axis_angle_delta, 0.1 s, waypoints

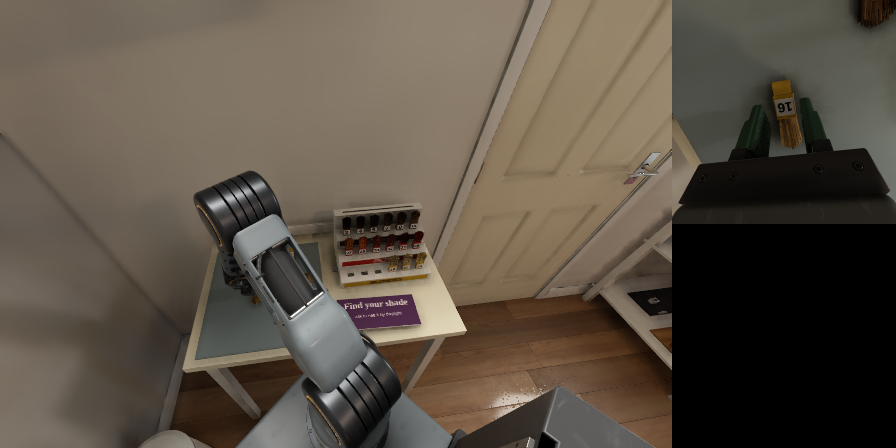R 512 -87 42, 26 -26 -93, -71 -71 0, 36. Base. Head -48 44. Camera -5 106 784, 48 -53 -70, -74 -67 0

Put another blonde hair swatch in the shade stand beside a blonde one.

position: -0.1 -0.1 -1.1; rotation: -0.97 0.26 0.02 1.0
base: 0.1 0.0 -0.1
head: -0.4 0.2
